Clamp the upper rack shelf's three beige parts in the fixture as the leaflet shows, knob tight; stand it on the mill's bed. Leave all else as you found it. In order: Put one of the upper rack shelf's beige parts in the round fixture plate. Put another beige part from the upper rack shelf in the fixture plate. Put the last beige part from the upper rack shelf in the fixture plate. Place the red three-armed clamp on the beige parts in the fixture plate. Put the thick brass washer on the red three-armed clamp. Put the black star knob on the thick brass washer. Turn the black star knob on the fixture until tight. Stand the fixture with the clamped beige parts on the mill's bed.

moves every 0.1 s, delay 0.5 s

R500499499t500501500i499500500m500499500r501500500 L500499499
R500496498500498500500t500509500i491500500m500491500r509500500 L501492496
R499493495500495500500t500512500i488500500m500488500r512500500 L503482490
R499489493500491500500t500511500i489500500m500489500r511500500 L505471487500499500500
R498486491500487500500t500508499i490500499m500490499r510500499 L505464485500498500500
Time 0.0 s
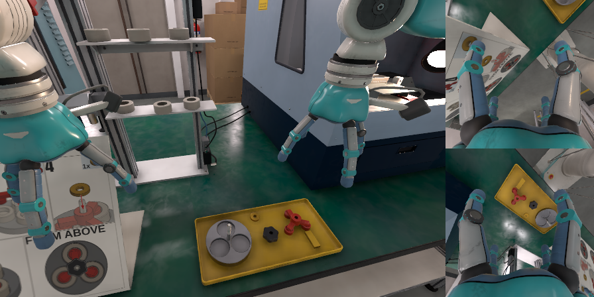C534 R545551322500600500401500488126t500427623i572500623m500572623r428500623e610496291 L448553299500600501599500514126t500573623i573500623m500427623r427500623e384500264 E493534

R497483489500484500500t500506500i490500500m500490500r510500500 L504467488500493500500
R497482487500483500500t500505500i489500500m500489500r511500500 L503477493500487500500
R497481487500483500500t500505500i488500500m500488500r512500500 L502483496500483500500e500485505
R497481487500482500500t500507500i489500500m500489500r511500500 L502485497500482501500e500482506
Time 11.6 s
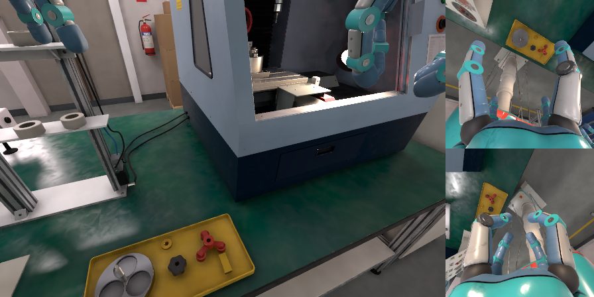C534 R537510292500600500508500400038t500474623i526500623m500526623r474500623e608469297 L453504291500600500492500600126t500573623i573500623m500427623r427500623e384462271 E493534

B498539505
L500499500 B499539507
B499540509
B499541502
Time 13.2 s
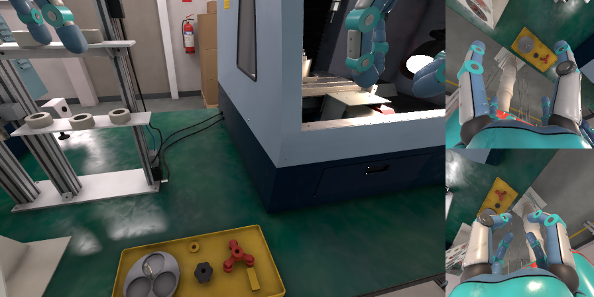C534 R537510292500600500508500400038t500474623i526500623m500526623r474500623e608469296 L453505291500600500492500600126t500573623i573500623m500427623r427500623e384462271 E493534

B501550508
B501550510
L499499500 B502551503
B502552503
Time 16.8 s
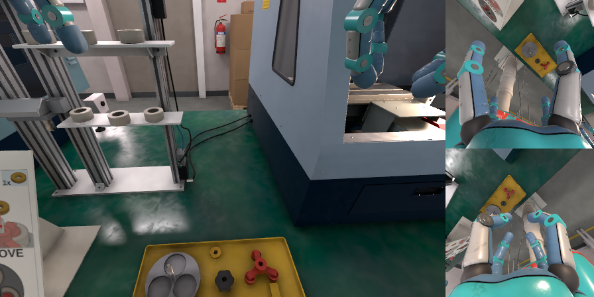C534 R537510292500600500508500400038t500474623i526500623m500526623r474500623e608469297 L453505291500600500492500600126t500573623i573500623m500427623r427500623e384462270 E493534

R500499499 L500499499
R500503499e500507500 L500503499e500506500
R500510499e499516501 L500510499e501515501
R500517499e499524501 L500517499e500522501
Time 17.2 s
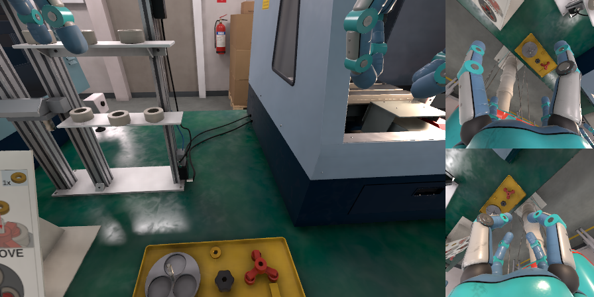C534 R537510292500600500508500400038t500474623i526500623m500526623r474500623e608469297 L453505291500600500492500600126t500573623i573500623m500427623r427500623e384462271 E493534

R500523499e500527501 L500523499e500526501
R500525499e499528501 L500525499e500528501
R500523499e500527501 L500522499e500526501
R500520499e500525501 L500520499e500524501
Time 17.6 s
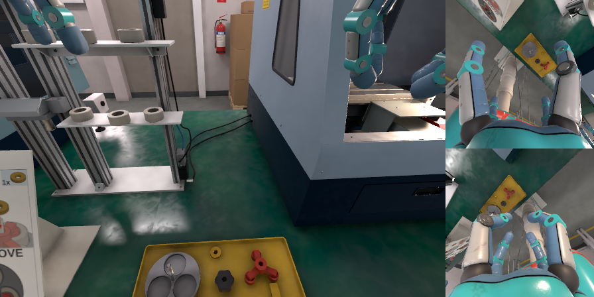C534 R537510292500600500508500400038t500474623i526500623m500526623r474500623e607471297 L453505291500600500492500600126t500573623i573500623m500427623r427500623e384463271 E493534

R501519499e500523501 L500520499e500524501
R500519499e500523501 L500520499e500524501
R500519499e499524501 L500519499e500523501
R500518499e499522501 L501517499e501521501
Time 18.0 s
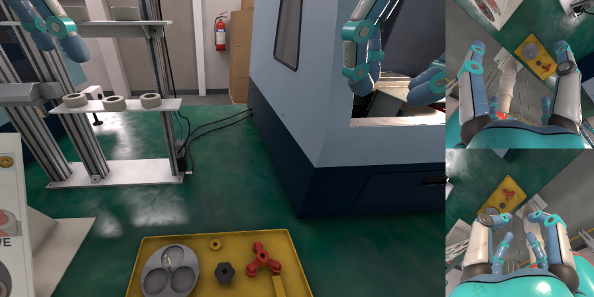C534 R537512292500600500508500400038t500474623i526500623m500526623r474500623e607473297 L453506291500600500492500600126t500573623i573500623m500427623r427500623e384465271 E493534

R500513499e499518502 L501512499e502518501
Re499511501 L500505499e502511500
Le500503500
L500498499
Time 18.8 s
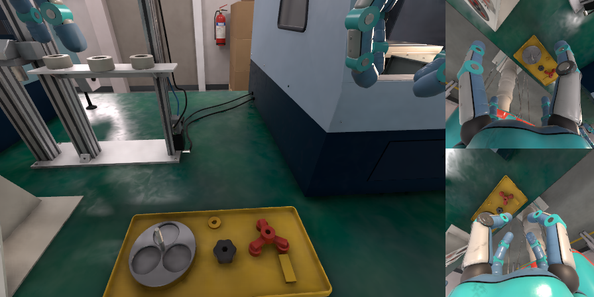C534 R537509292500600500508500400038t500474623i526500623m500526623r474500623e607473298 L453504291500600500492500600126t500573623i573500623m500427623r427500623e385465272 E493534

E551505
E570507
E567507
E545505
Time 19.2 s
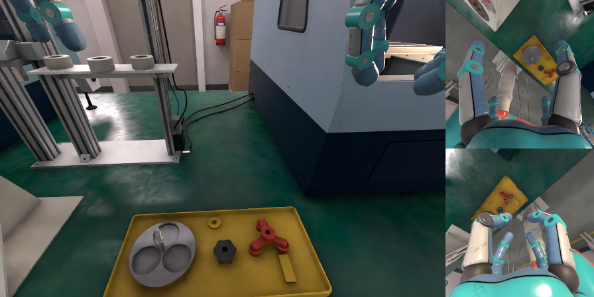C534 R537509292500600500508500400038t500474623i526500623m500526623r474500623e607473298 L453504291500600500492500600126t500573623i573500623m500427623r427500623e385465272 E493534

hold
hold
hold
hold
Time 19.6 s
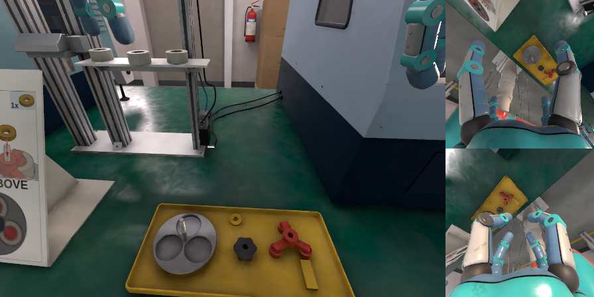C535 R547509285500600500491500400038t500474623i526500623m500526623r474500623e617473279 L465504298500600500509500600126t500573623i573500623m500427623r427500623e394464291 E503535

hold
hold
hold
Li504500498r496500498
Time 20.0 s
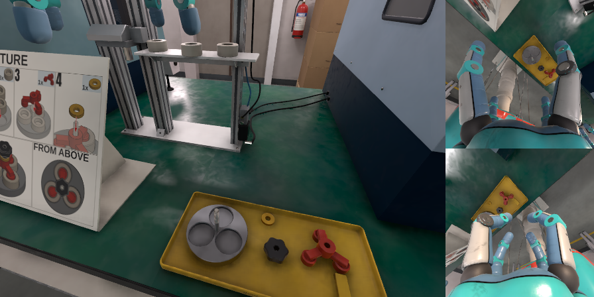C536 R555509277500600500476500403038t500474623i526500623m500526623r474500623e623473260 L476504303500600500524500597126t500573623i573500623m500427623r427500623e405464307 E511536

Li512500494r488500494
Li515500492r485500492
Li514500492r486500492
Li511500492r489500492
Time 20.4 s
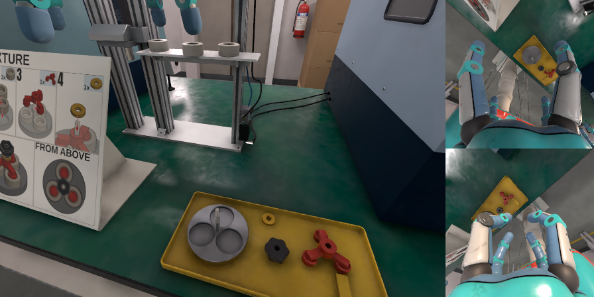C536 R555509277500600500476500403038t500474623i526500623m500526623r474500623e624473260 L476504303500600500524500597126t500573623i573500623m500427623r427500623e405464307 E512536

Li509500493r491500493
Li507500494r493500494
hold
L500497500500499500500t500495500m500505500
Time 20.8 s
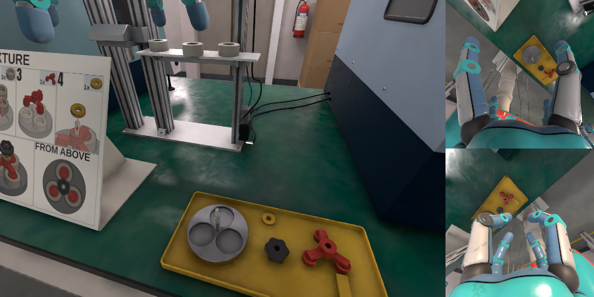C536 R555509277500600500476500403038t500474623i526500623m500526623r474500623e624473260 L476504303500600500524500597126t500573623i585500617m500427623r415500617e405464307 E512536

L499493503500496500500t500488500m500512500
L499488507500492500500t500488500m500512500e498486498
L499483511500488500500t500490500m500511500e498479497
L499479514500485500500t500493500m500511500e499481497
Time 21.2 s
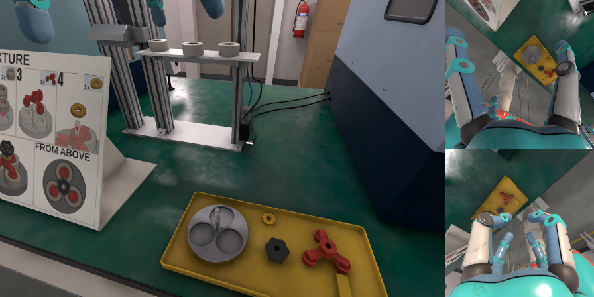C536 R555509277500600500476500403038t500474623i526500623m500526623r474500623e624473260 L476504303500600500524500597126t500573623i594500610m500427623r406500610e405464307 E512536

L499477516500483500500t500495500m500511500
L498476517500483500500t500495500m500511500e501479496
L498475516500482500500t500495500m500511500e500476495
L499476516501482500500t500493500m500511500e502481496
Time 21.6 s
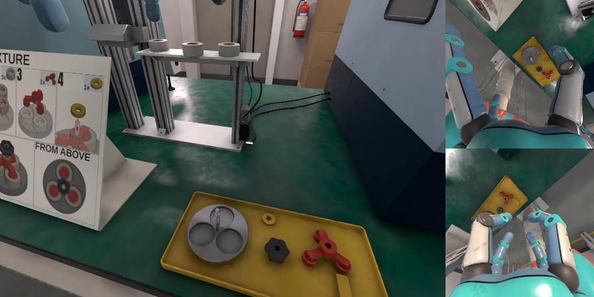C536 R555509277500600500476500403038t500474623i526500623m500526623r474500623e624473260 L476501306500600500516500599108t500561623i596500608m500439623r404500608e404459306 E512536

L499478516501482500500t500492500m500512500
L499479516500482500500t500492500m500510500
L499480516500483500500t500492500m500505500e505484497
L500481516500483501500t500491500m500504500e506482496
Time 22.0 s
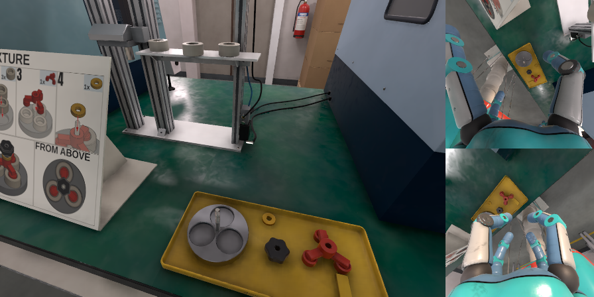C536 R555509277500600500476500403038t500474623i526500623m500526623r474500623e624473260 L475492312500600500494500600091t500554624i596500608m500450623r404500608e404453305 E512536

L500481516500482500500t500499499m500504499e507485497
L501483519500482500500t500490498i497500502m500517495r503500502
L501482524500482500500t500495500i500500501m500501500r500500501e513488499
L502483528500482500500m500497501e516484498
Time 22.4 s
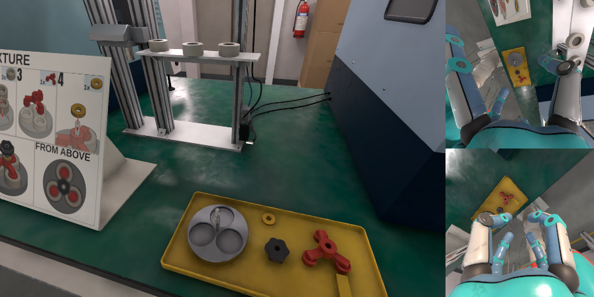C536 R555509277500600500476500403038t500474623i526500623m500526623r474500623e624473260 L475482321500600500463500593067t500544624i596500608m500464624r404500608e406444304 E512536

L504487529501482500500t500499501e519488500
L505491528501482500500
L505495526500484500500
L505497525500486500500
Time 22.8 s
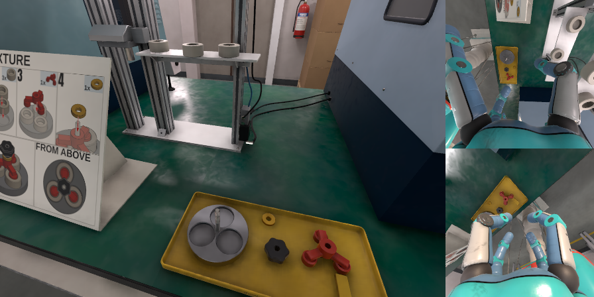C536 R555509277500600500476500403038t500474623i526500623m500526623r474500623e624473260 L475476328500600500442500582055t500538623i596500609m500470622r404500609e409440303 E512536

L506498527501491500500
L507498527
L507499523
L505499518500500500500
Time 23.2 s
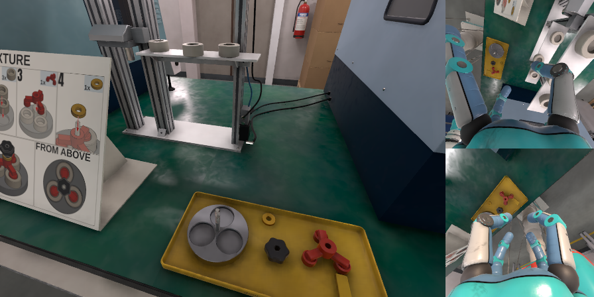C536 R555509277500600500476500403038t500474623i526500623m500526623r474500623e624473260 L476470341500600500422500563052t500533623i596500609m500468623r404500609e417435303 E512536

L503499510
L501498503
hold
hold
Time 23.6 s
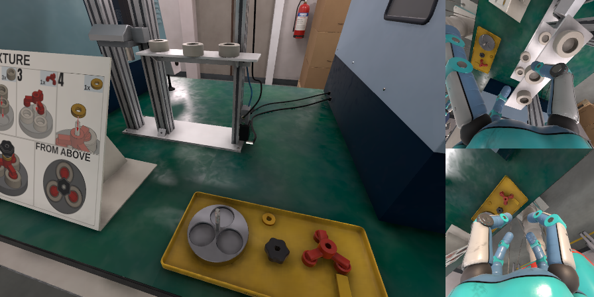C536 R555509277500600500476500403038t500474623i526500623m500526623r474500623e624473260 L478470353500600500414500551052t500533623i596500609m500467623r404500609e428436305 E512536

hold
L500505502
L500511504
L500512504
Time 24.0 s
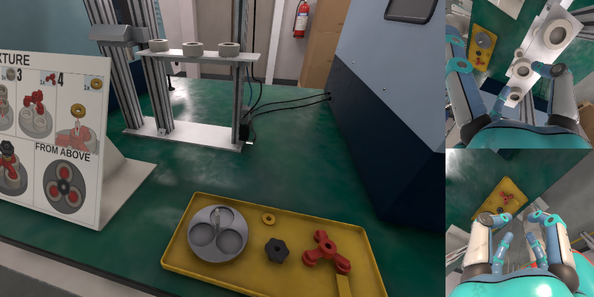C536 R555509277500600500476500403038t500474623i526500623m500526623r474500623e623473260 L480470359500600500414500551052t500533623i596500609m500467623r404500609e435437305 E512536

L500510503
L500509501
L500507500
L499503500
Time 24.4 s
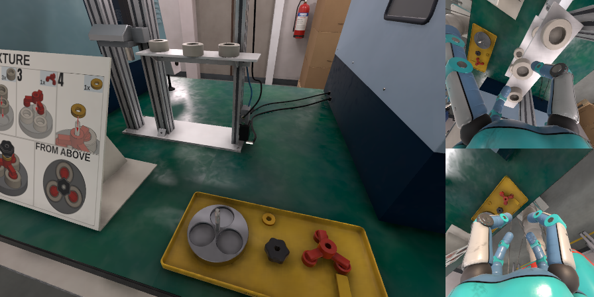C536 R555509277500600500476500403038t500474623i526500623m500526623r474500623e623473260 L480471359500600500414500551052t500533623i596500609m500467623r404500609e435438306 E512536

hold
hold
hold
hold
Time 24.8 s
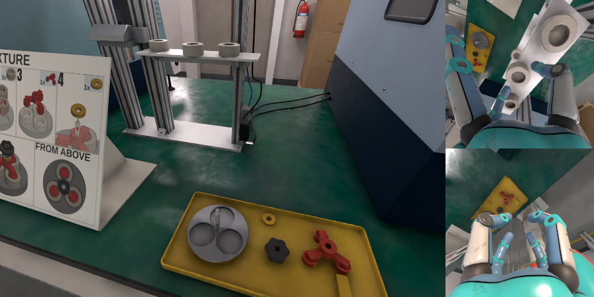C536 R555509277500600500476500403038t500474623i526500623m500526623r474500623e624473260 L480477361500600500414500551052t500533623i596500609m500467623r404500609e435441307 E512536

L500499499t500495500m500505500
Lt500494500
Lt500494500m500505500
L500497499t500494500m500505500
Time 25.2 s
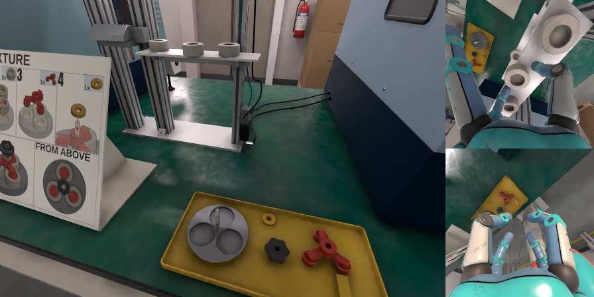C536 R555509277500600500476500403038t500474623i526500623m500526623r474500623e624473260 L480478361500600500414500551052t500533623i596500609m500467623r404500609e435441307 E512536

Lt500494500m500505500
Lt500494500m500506500
Lt500493497m500510496
Lt500481490i496500503m500528485r504500503
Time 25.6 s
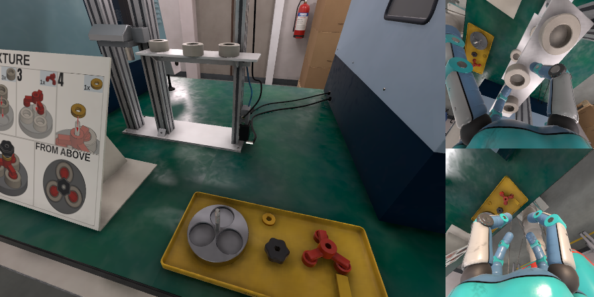C536 R555509277500600500476500403038t500474623i526500623m500526623r474500623e624473260 L480478361500600500414500551046t500529624i596500609m500470623r404500609e435441307 E512536

Lt500471481i495500504m500541471r505500504
Lt500469479i495500504m500542468r505500504
Li495500504m500542468r505500504
Lt500475486i495500504m500537476r505500504
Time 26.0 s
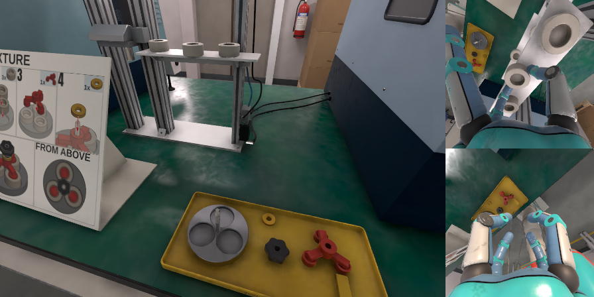C536 R555509277500600500476500403038t500474623i526500623m500526623r474500623e624473260 L480478361500600500414500551038t500524624i596500609m500473624r404500609e435441307 E512536

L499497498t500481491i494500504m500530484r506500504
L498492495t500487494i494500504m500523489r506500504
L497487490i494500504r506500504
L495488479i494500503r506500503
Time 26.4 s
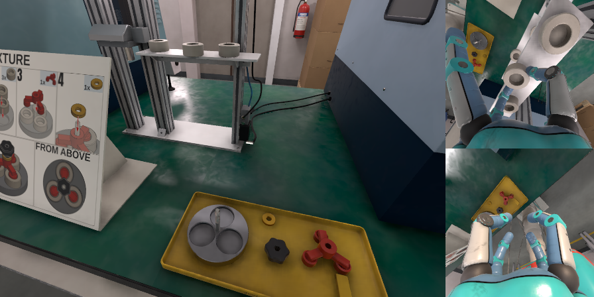C536 R555509277500600500476500403038t500474623i526500623m500526623r474500623e624473260 L480478361500600500414500551033t500522622i591500612m500475623r409500612e435441307 E512536

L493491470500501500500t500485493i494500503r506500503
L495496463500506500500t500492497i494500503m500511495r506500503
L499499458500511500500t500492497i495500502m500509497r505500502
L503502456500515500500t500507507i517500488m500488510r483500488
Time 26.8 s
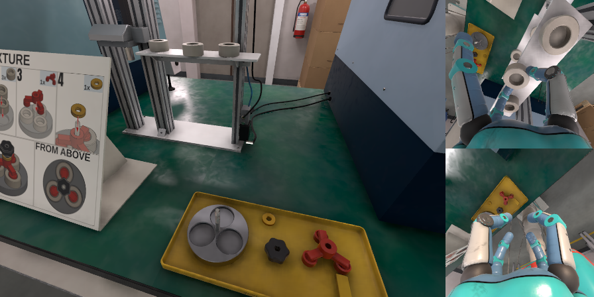C536 R555509277500600500476500403038t500474623i526500623m500526623r474500623e624473260 L479477361500600500414500551034t500522623i586500616m500475623r414500616e434441306 E512536

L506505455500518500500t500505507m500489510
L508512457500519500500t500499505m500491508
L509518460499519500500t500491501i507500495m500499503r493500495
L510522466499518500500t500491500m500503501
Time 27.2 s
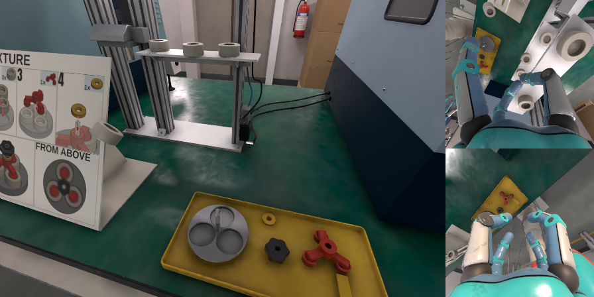C536 R555509277500600500476500403038t500474623i526500623m500526623r474500623e624473260 L478474349500600500416500554000t500508616i579500620m500497613r421500620e423438305 E512536

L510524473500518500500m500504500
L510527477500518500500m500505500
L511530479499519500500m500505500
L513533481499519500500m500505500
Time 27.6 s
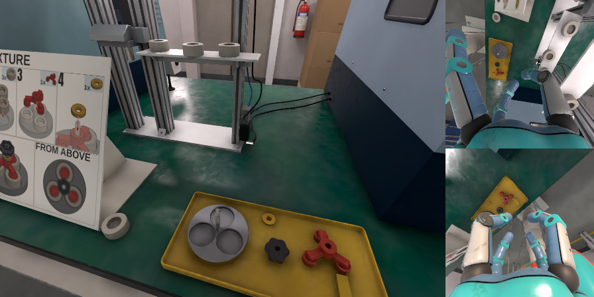C536 R555509277500600500476500403038t500474623i526500623m500526623r474500623e624473260 L481479328500600501435500576009t500510623i594500610m500488623r406500610e413438304 E512536

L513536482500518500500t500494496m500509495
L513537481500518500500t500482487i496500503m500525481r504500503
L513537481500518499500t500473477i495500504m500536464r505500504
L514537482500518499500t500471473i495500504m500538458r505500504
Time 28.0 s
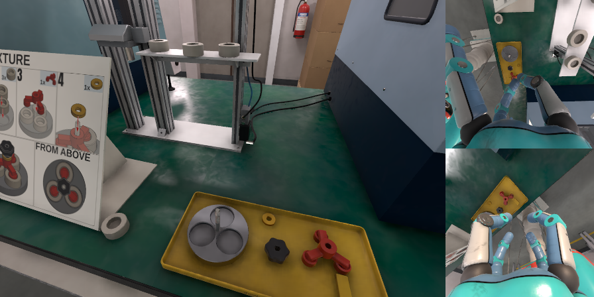C536 R555509277500600500476500403038t500474623i526500623m500526623r474500623e624473260 L485489317500600501456499590000t500503623i596500608m500491623r404500608e414442305 E512536

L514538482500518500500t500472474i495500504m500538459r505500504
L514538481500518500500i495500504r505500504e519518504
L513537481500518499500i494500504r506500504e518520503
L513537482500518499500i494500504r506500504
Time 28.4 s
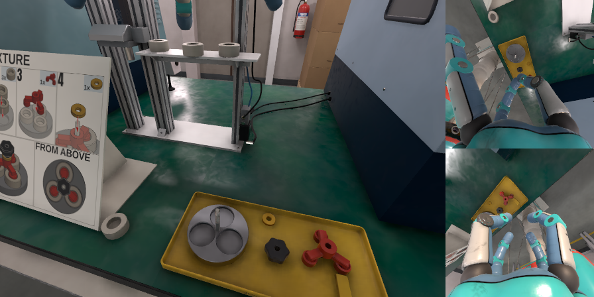C536 R555509277500600500476500403038t500474623i526500623m500526623r474500623e624473260 L492507308500600500486500599000t500502622i594500610m500494623r406500610e420453309 E512536

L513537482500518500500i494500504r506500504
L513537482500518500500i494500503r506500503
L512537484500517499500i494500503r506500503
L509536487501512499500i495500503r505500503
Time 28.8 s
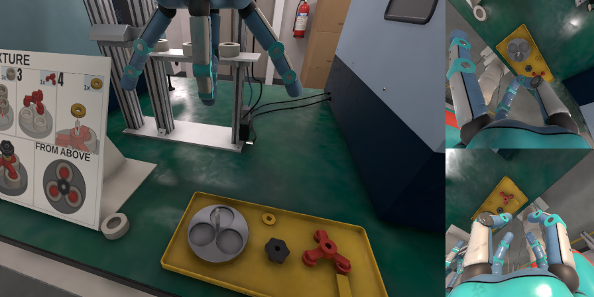C536 R555509277500600500476500403038t500474623i526500623m500526623r474500623e623472260 L498524301500600500514500599000t500501622i589500615m500494623r411500615e428462311 E512536

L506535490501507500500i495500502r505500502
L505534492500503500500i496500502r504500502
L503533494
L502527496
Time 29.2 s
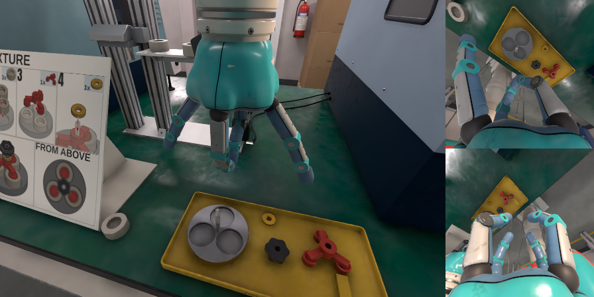C536 R555509277500600500476500403038t500474623i526500623m500526623r474500623e623473260 L503540294500600500538501593000t500501622i582500619m500494623r418500619e435471312 E512536

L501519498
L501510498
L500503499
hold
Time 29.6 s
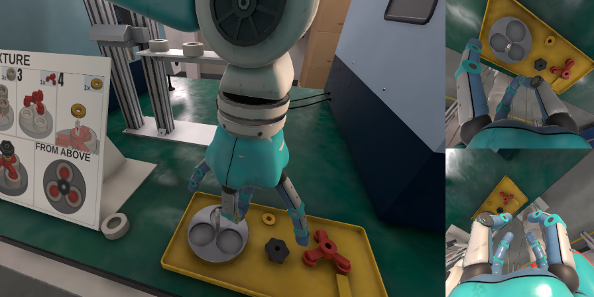C536 R555509277500600500476500403038t500474623i526500623m500526623r474500623e623473260 L506557289500600500550500587000t500501622i576500622m500494623r424500622e441481310 E512536

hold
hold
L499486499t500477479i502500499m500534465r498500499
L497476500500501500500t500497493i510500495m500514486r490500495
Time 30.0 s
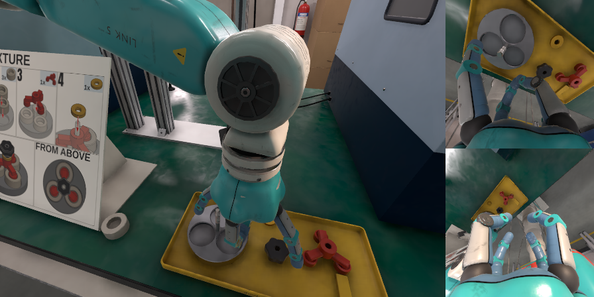C536 R555509277500600500476500403038t500474623i526500623m500526623r474500623e624473260 L507566288500600500550500587000t500501622i575500622m500494623r425500622e442488309 E512536

L494479501500506500500t500523502i512500494m500484499r488500494
L492487501500512500500t500532502i514500491m500472501r486500491
L489493502500515500500t500527503i510500493m500472504r490500493e491489503
L488496502499517500500
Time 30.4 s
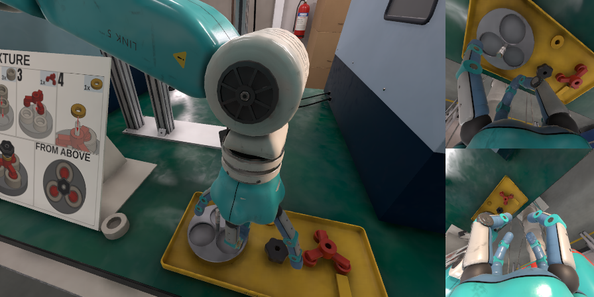C536 R555509277500600500476500403038t500474623i526500623m500526623r474500623e624473260 L507566288500600500550500587000t500501622i575500622m500494623r425500622e442488309 E512536

L487498502499518500500i505500496
L486498503500518500500r497500497
L486498503500518500500i503500497r497500497
L487498503500518500500i503500497r497500497
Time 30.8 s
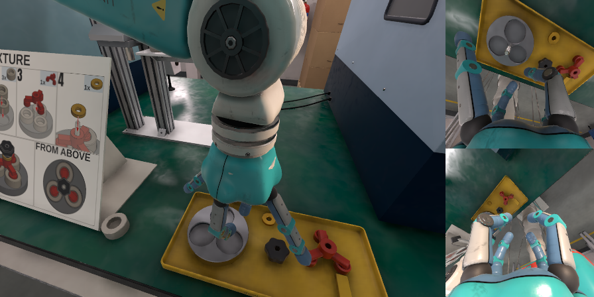C536 R555509277500600500476500403038t500474623i526500623m500526623r474500623e624473260 L504559289500600500560500580032t500525623i589500615m500479622r411500615e439482310 E512536

L487498503499518500500r494500495
L486498503499518500500i502500498
L486499502500518500500r497500497
L487498502500518500500r498500498
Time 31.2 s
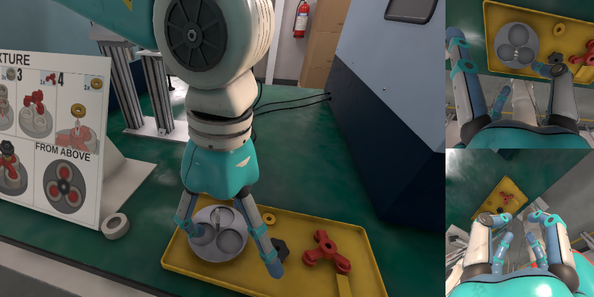C536 R555509277500600500476500403038t500474623i526500623m500526623r474500623e624473260 L498558291500600499579501561052t500533623i594500611m500467623r408500612e435479311 E512536

L487498503500518500500i502500498e491492500
L486498503499518500500r497500497e489491500
L486498503499518500500i502500498e487492500
L487498502500518500500i502500498
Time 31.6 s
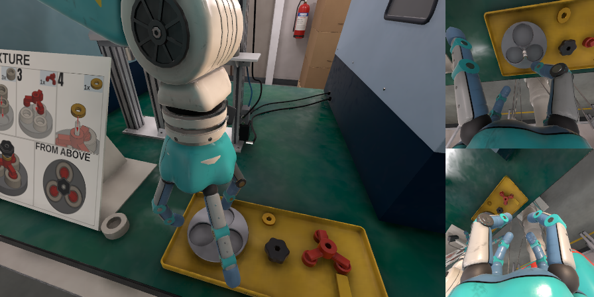C536 R555509277500600500476500403038t500474623i526500623m500526623r474500623e624473260 L491558292499600499594501534052t500533623i593500612m500467623r404500609e428476311 E512536

L487498502500518500500i502500498
L487498503499518500500
L486499503499518500500
L486499503500518500500i504500497
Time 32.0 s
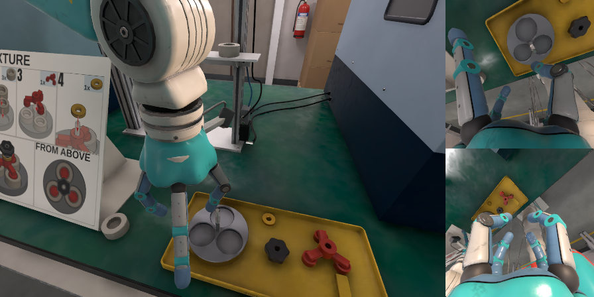C536 R555509277500600500476500403038t500474623i526500623m500526623r474500623e624473260 L486558294499600498600501506052t500533623i591500613m500467623r406500610e423473311 E512536

L486498502500518500500
L487498502500518500500
L487498503500518500500i503500497e491493498
L486498503499518500500i503500497e489490498
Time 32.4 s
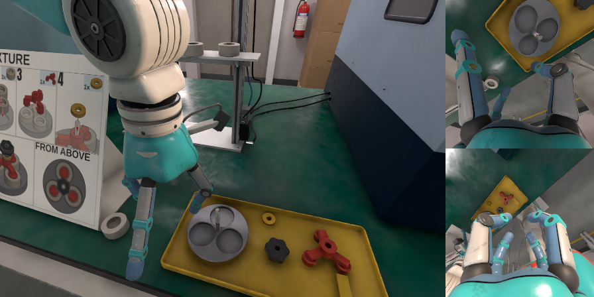C536 R555509277500600500476500403038t500474623i526500623m500526623r474500623e624473260 L481558295498600498598501482052t500533623i590500614m500467623r406500610e420471311 E512536

L486498503499518500500i503500497
L487499502500518500500
L487499502500518500500
L487499503499517500500
